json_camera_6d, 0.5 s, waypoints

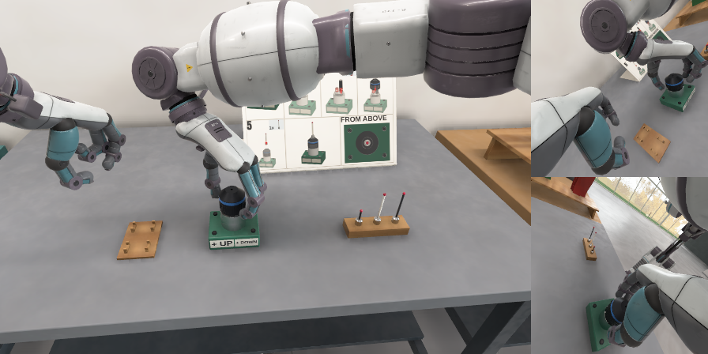R -64 41 620, -3 82 57, 80 36 -48, 61, tips 21 17 153, 34 99 155, 9 99 154. L -292 -3 562, -1 81 58, -34 54 -77, 13, tips 24 -35 133, 26 -82 136, 9 -55 93. Camera 1343, 1 -81 -58
{"right": {"position": [-0.064, 0.041, 0.620], "rotation": [0.593, -0.445, 0.671, 0.805, 0.357, -0.475], "gripper": 0.061, "thumb": [0.021, 0.017, 0.153], "index": [0.034, 0.099, 0.155], "middle": [0.009, 0.099, 0.154]}, "left": {"position": [-0.292, -0.003, 0.562], "rotation": [0.941, 0.204, -0.270, -0.338, 0.543, -0.769], "gripper": 0.013, "thumb": [0.024, -0.035, 0.133], "index": [0.026, -0.082, 0.136], "middle": [0.009, -0.055, 0.093]}}

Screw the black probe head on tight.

{"right": {"position": [-0.064, 0.040, 0.621], "rotation": [-0.519, -0.503, 0.691, 0.854, -0.293, 0.429], "gripper": 0.061, "thumb": [0.021, 0.018, 0.153], "index": [0.034, 0.099, 0.155], "middle": [0.009, 0.099, 0.154]}, "left": {"position": [-0.292, -0.003, 0.563], "rotation": [0.942, 0.211, -0.260, -0.334, 0.546, -0.768], "gripper": 0.013, "thumb": [0.024, -0.034, 0.134], "index": [0.026, -0.082, 0.136], "middle": [0.008, -0.055, 0.093]}}
